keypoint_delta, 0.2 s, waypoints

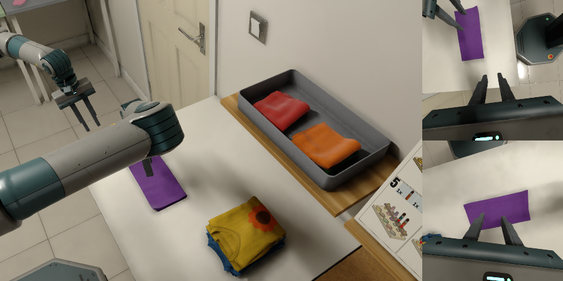R -215 1005 824, 4 100 1, -17 0 98, 49. L -427 933 959, 23 97 -9, -83 15 -54, 30. Base. Camera 1115, 0 73 69, 100 0 0

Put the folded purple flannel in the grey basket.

R506522518510500498482501500 L500500500 B500500500
